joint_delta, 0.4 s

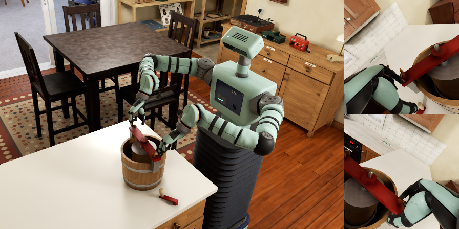R joints 86 56 -67 99 90 -78 96, 563 -101 233, 0 28 -96, 100 -3 -1, 24, tips 13 13 105, 13 63 105, 5 36 62. L joints 81 53 -58 100 89 -94 98, 556 118 230, 1 -14 -99, -100 -4 0, 33, tips 13 -8 105, 13 -70 105, 5 -36 62. Torso joints 323. Base. Camera 1201 908 1087, -53 -64 -55, -80 60 7

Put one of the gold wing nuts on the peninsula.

R451520536499482587472490t500506500i500492500m500501500 L500499500499500500499500t500501500i500499501 B500500500
